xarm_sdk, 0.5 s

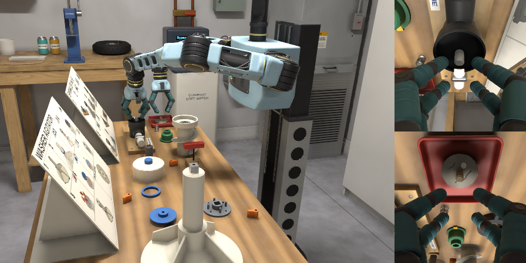R 365 -267 73, 0 21 -98, -100 0 0, 32, tips 18 -24 131, 19 24 131, -19 23 131, -19 -24 131. L 496 -138 108, 0 -29 -96, 100 1 0, 28, tips 19 22 131, 19 -23 131, -19 -22 131, -19 22 131. Base. Camera 636 1230 568, -26 -89 -37, -96 27 2
right.set_servo_cartesian([365.1, -267.2, 73.1, 180.0, 12.3, -89.9])
right.set_gripper_position(243)
right.move_thumb(18.5, -24.4, 131.3)
right.move_index(18.6, 23.7, 131.2)
right.move_middle(-18.6, 23.5, 130.7)
right.move_ring(-18.6, -23.7, 131.0)
left.set_servo_cartesian([495.9, -138.3, 107.7, 180.0, 16.8, 90.4])
left.set_gripper_position(213)
left.move_thumb(18.6, 21.6, 130.9)
left.move_index(18.6, -22.5, 131.3)
left.move_middle(-18.6, -21.6, 131.3)
left.move_ring(-18.6, 21.7, 131.1)
base.move(0.0, 0.0, 0.0)

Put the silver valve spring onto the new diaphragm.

right.set_servo_cartesian([365.1, -267.1, 73.1, 180.0, 12.2, -89.9])
right.set_gripper_position(246)
right.move_thumb(18.5, -23.7, 131.3)
right.move_index(18.6, 23.4, 131.3)
right.move_middle(-18.6, 23.3, 130.6)
right.move_ring(-18.6, -24.2, 131.0)
left.set_servo_cartesian([496.3, -138.6, 128.1, 179.9, 16.9, 90.3])
left.set_gripper_position(214)
left.move_thumb(18.5, 21.8, 130.9)
left.move_index(18.6, -22.6, 131.2)
left.move_middle(-18.6, -21.3, 131.4)
left.move_ring(-18.6, 22.1, 131.1)
base.move(0.0, 0.1, 0.0)
